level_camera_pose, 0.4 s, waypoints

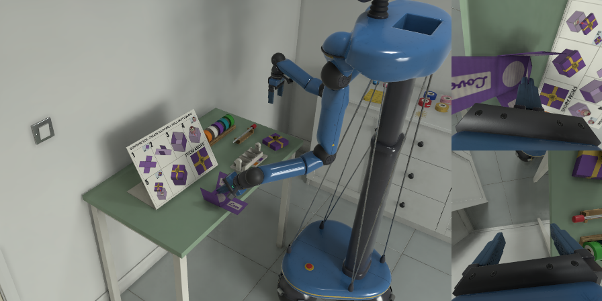R 286 1213 2256, 0 100 0, -56 0 -83, 94. L -10 1302 1562, -61 67 42, -55 -74 38, 0. Base. Camera 1356, 1 57 82, 100 -1 0
R572803814500600500444500417094 L497825640439567542445426538000 B500500500

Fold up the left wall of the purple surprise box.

R571803814 L495823642455582534435443550000 B500499500
